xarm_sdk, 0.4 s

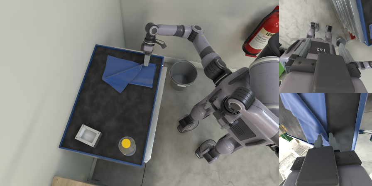R 282 -550 29, 40 40 -82, -60 -56 -57, 25. L 274 -55 293, 0 0 -100, 0 -100 0, 94. Camera 655 -55 1070, -20 -31 -93, -84 54 0
right.set_servo_cartesian([282.4, -549.8, 29.3, -145.2, 0.7, -46.2])
right.set_gripper_position(225)
left.set_servo_cartesian([273.9, -54.8, 293.1, 180.0, 0.0, 0.0])
left.set_gripper_position(850)

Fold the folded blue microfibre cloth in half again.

right.set_servo_cartesian([276.9, -554.6, 40.4, -144.9, 0.7, -46.2])
right.set_gripper_position(222)
left.set_servo_cartesian([273.8, -54.8, 293.1, 180.0, 0.0, 0.0])
